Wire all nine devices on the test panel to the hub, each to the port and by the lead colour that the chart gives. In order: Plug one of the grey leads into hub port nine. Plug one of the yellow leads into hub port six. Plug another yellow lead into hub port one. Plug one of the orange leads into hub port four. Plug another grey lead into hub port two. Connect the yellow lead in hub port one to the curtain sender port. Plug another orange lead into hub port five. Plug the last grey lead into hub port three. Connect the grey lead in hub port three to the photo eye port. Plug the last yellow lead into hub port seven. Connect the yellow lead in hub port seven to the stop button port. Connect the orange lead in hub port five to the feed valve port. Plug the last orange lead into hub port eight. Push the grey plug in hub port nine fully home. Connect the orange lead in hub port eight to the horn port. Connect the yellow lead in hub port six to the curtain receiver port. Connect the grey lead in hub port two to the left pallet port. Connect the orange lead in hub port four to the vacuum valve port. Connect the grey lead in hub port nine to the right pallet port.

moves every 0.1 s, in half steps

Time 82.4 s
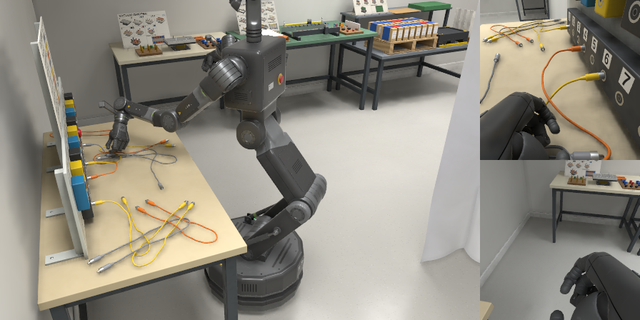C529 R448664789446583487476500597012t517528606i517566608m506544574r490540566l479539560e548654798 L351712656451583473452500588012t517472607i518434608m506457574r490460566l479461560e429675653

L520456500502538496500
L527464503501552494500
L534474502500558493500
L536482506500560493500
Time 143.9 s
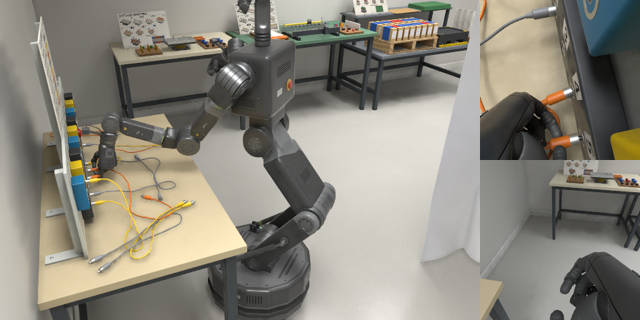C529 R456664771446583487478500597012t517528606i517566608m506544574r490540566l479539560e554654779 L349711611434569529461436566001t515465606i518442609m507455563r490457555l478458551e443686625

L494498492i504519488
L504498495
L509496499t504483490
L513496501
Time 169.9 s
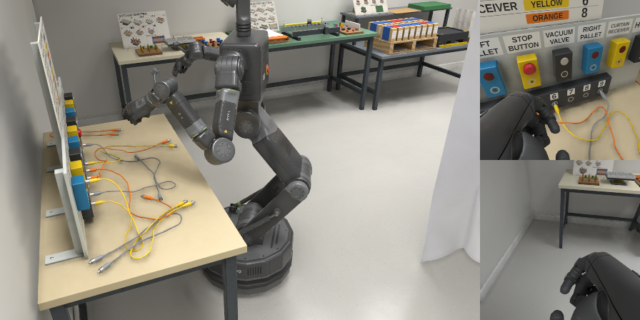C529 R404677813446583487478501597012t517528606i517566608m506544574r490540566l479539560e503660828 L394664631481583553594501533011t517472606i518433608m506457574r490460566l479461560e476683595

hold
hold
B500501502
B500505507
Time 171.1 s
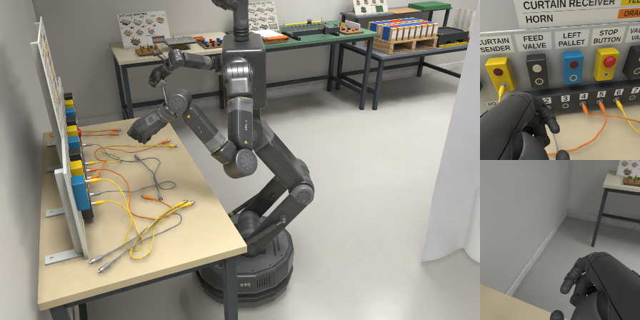C529 R379677764450583475456501590012t517528606i517566608m506544574r490540566l479539560e475660804 L410663584469583547584501554011t517472606i518433608m506457574r490460566l479461560e496683570

B497553569
B497556572
B498559577
B497562582
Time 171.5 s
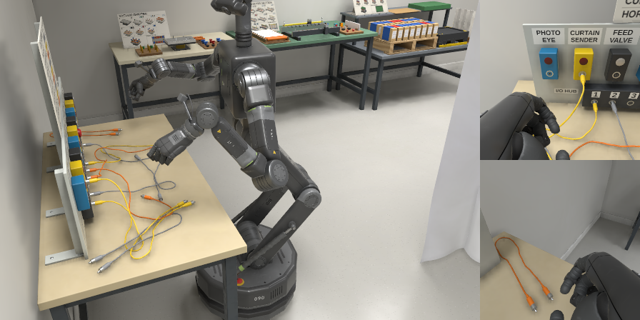C529 R367677720455583466440501580012t517528606i517566608m506544574r490540566l479539560e452660773 L431664549461583541573501568011t517472606i518433608m506457574r490460566l479461560e521683549

B496564585
B496565585
B496567588
B496567588
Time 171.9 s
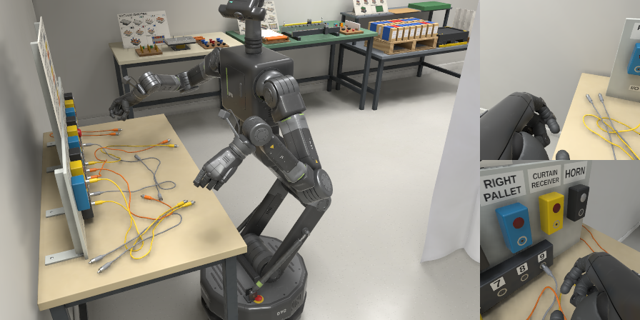C529 R364677659465583456422501563012t517528606i517566608m506544574r490540566l479539560e433660732 L468664510452583530554501584011t517472606i518433608m506457574r490460566l479461560e555683532

B496567588
B496567588
B496565585
B496564584
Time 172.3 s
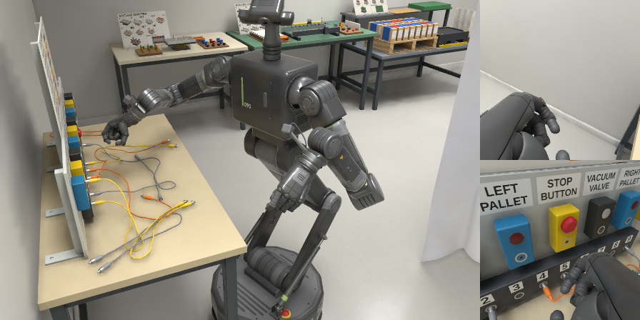C529 R379677592479583449408501539012t517528606i517566608m506544574r490540566l479539560e425660687 L521664477446583515528501596011t517472606i518433608m506457574r490460566l479461560e593683524

B497561580
B497558576
B497555573
B498552568
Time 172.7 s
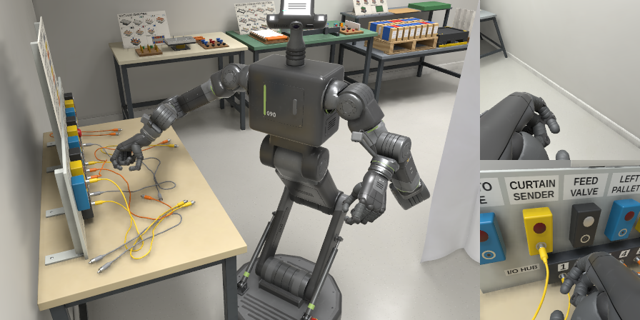C529 R404677544490583445402500518012t517528606i517566608m506544574r490540566l479539560e428660646 L567664464444583503507501600011t517472606i518433608m506457574r490460566l479461560e628683524

B498548563
B499543557
B499538551
B500534544
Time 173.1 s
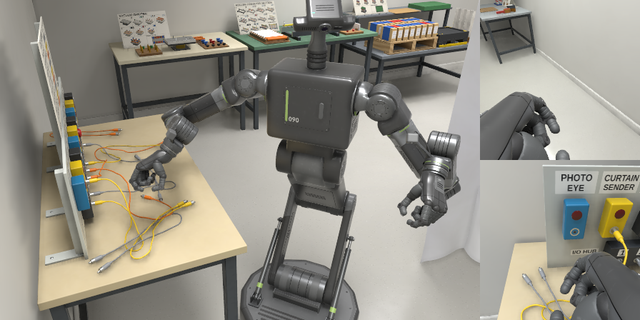C529 R428677514499583444400500502012t517528606i517566608m506544574r490540566l479539560e436660617 L602664460444583494491501600011t517472606i518433608m506457574r490460566l479461560e653683530

B499528536
B500522528
B500516521
B500510513
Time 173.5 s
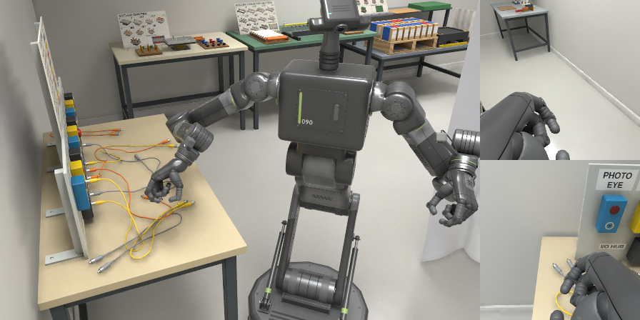C529 R441677500503583444400500494012t517528606i517566608m506544574r490540566l479539560e442660602 L619664460445583490483501599011t517472606i518433608m506457574r490460566l479461560e667683534

hold
hold
hold
hold
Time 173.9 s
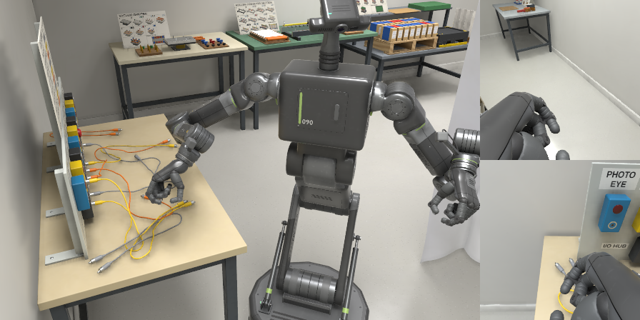C529 R441677500504583444400501494012t517528606i517566608m506544574r490540566l479539560e443660600 L619663461445583490483501599011t517472606i518433608m506457574r490460566l479461560e668683535

hold
hold
R481510491500502500500
R457524485500506500500
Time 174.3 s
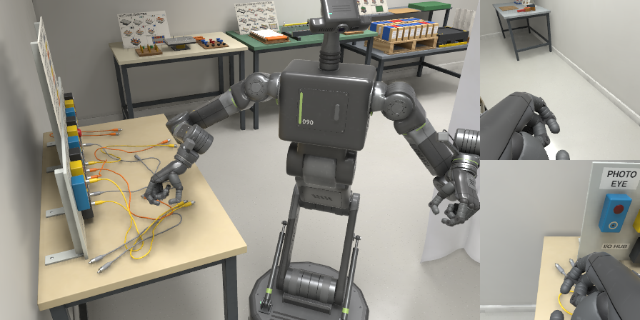C529 R439678499503583444400501495012t517528606i517566608m506544574r490540566l479539560e443661600 L620664460445583490483501599011t517472606i518433608m506457574r490460566l479461560e668683535

R432538475500518500500
R415548468500532500500
R405558468500544500500
R400564474501550502500
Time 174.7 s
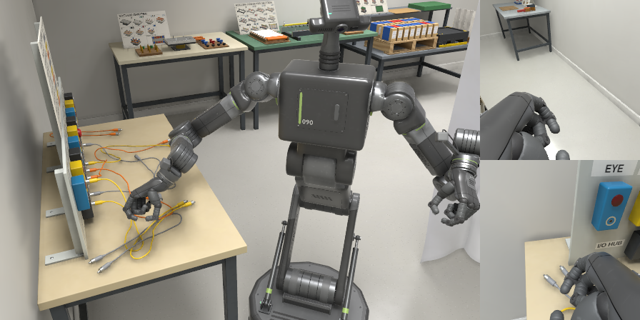C529 R423687494493583445401501514012t517528606i517566608m506544574r490540566l479539560e446666593 L619664460445583490483501599011t517472606i518433608m506457574r490460566l479461560e668683535

R401572486501554502500e524530435
R405578492500554503500e526524434
R419584495500546503500e527522438
R437584492500534500500
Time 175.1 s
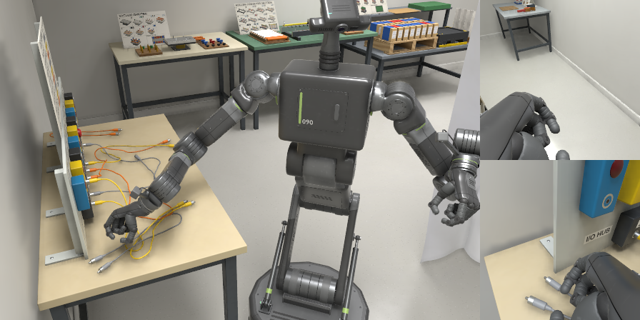C529 R404703491474583451412500548012t517528606i517566608m506544574r490540566l479539560e452672580 L619664460445583490483501599011t517472606i518433608m506457574r490460566l479461560e668683535

R457570492500522500500
R478548494
R492524496
hold
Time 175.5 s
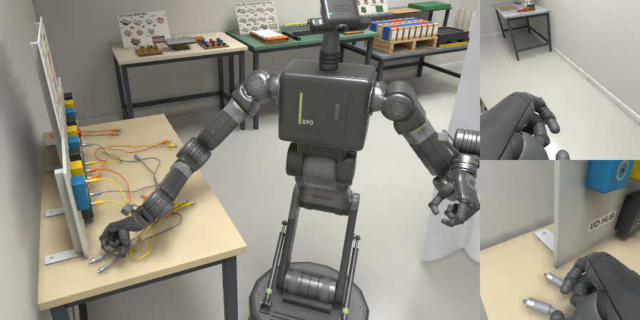C529 R398715490469583454417500556012t517528606i517566608m506544574r490540566l479539560e455674574 L619664460445583490483501599011t517472606i518433608m506457574r490460566l479461560e668683535

hold
hold
R494508492
R487518482
R485524479
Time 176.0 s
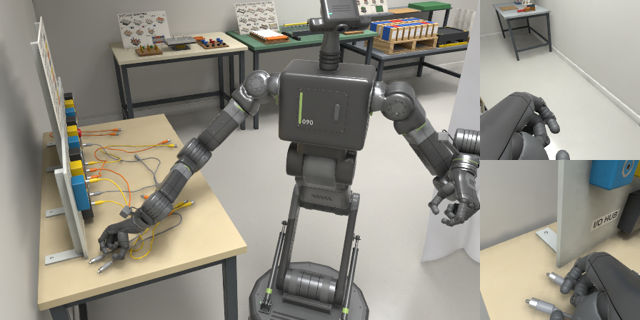C529 R396717488469583454417500556012t517528606i517566608m506544574r490540566l479539560e456674571 L619664460445583490483501599011t517472606i518433608m506457574r490460566l479461560e668683535

R486524481498500501500
R493526488
R495522494
R499518498
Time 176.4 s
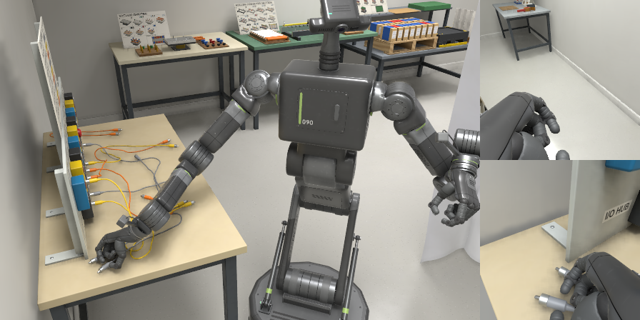C529 R394721485469583453417500556012t517528606i517566608m506544574r490540566l479539560e458674567 L619664460445583490483501599011t517472606i518433608m506457574r490460566l479461560e668683535

R500512500
R500506500
hold
hold
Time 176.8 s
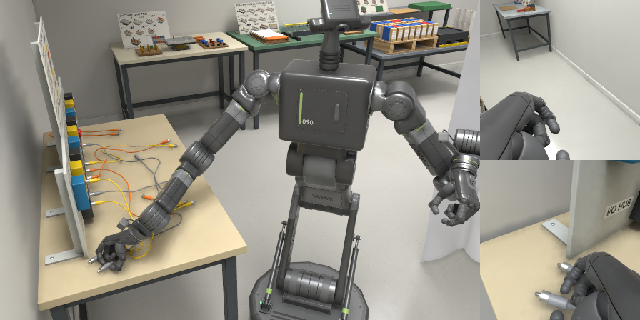C529 R394723485469583453417500556012t517528606i517566608m506544574r490540566l479539560e458675566 L619664460445583490483501599011t517472606i518433608m506457574r490460566l479461560e668683535

Rt500503500i500497500
Rt500505500i500495500
R498502501i501495500
Ri501495500
